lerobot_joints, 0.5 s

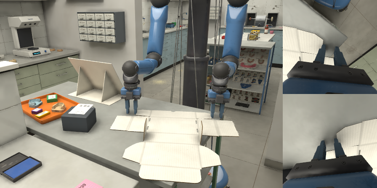R joints 7 12 90 1 -100 -14, 515 -268 15, 3 1 -100, -13 99 1, 29. L joints -10 4 100 0 -103 18, 457 147 14, 3 -1 -100, -14 99 -1, 30. Torso joints 791. Base. Camera 1576 103 526, -90 -27 -35, -28 96 -2
{"right_j1.pos": 7.2, "right_j2.pos": 12.4, "right_j3.pos": 89.6, "right_j4.pos": 0.7, "right_j5.pos": -100.5, "right_j6.pos": -14.3, "right_grip.pos": 31, "left_j1.pos": -10.3, "left_j2.pos": 3.6, "left_j3.pos": 100.4, "left_j4.pos": 0.1, "left_j5.pos": -102.5, "left_j6.pos": 18.2, "left_grip.pos": 32, "t1.pos": 791.5, "forward.pos": 0.0, "left.pos": 0.0, "turn_left.pos": 0.0}

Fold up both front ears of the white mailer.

{"right_j1.pos": 10.0, "right_j2.pos": 13.4, "right_j3.pos": 90.6, "right_j4.pos": 7.2, "right_j5.pos": -104.5, "right_j6.pos": -15.8, "right_grip.pos": 32, "left_j1.pos": -7.3, "left_j2.pos": 3.2, "left_j3.pos": 103.2, "left_j4.pos": 6.6, "left_j5.pos": -103.1, "left_j6.pos": 16.7, "left_grip.pos": 33, "t1.pos": 791.5, "forward.pos": 0.0, "left.pos": -0.1, "turn_left.pos": 0.0}
